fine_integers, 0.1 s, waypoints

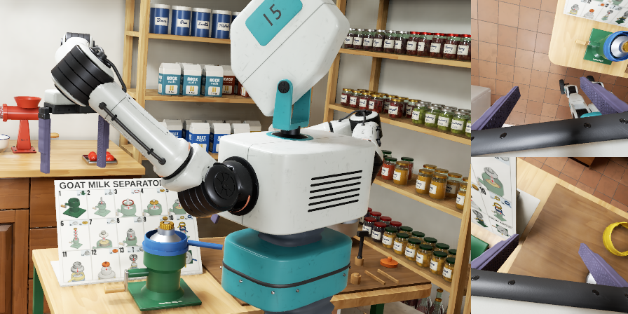R 538 -307 968, 40 0 -92, 0 -100 0, 128. L 426 310 1208, 0 0 -100, 0 -100 0, 128. Base. Camera -799 1010 1530, 70 -69 -20, -69 -72 8
53759,-30654,96769,-30711,8,-6387,12800,42589,30986,120762,31409,2,11,12800,0,0,0

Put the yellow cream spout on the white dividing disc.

55823,-40076,93662,-30717,-99,-6523,12800,42551,30938,120723,31415,2,4,12800,-68,-4,6
